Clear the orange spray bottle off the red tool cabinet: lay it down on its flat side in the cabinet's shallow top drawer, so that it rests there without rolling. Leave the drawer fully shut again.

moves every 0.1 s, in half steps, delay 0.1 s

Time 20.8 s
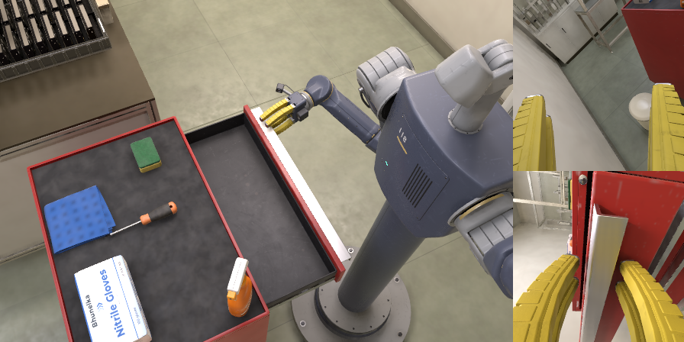C558 R508792476420511441508599507054e621806457 L602720238408539490509544590110e603630255

hold
hold
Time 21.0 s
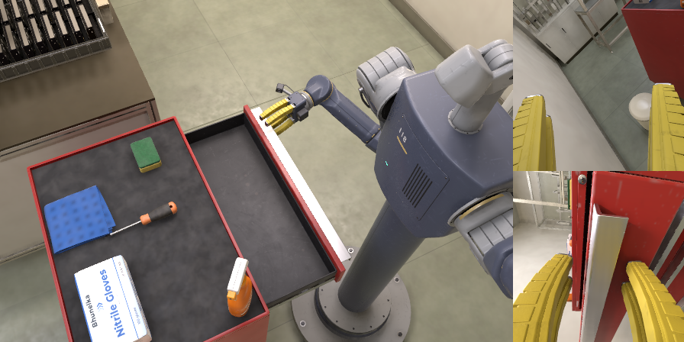C558 R508792476420511441509599507062e621806458 L602720238408539490509544590110e603630255

R502500499
R509500504
R521500509
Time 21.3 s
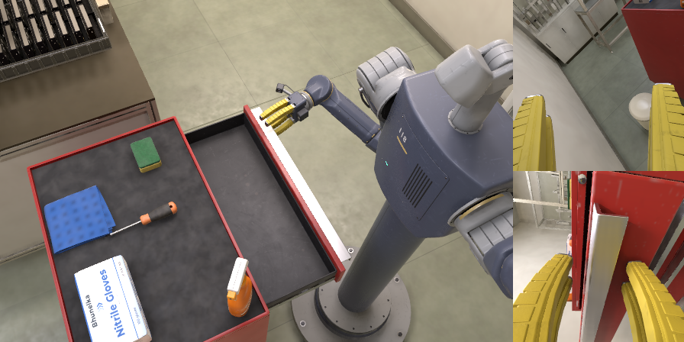C558 R509792476420511441509599507062e621805458 L602720238408539490509544590110e603630255

R534496515
R545488519499498498500
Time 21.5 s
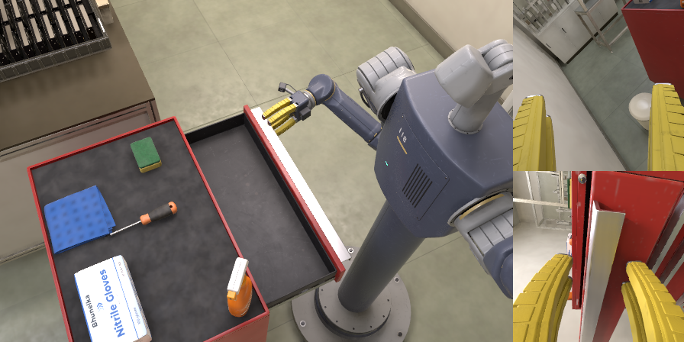C558 R511792477420511441509599507062e623805458 L602720238408539490509544590110e603630255

R548470517501496497500
R543448511503494494500e528482530
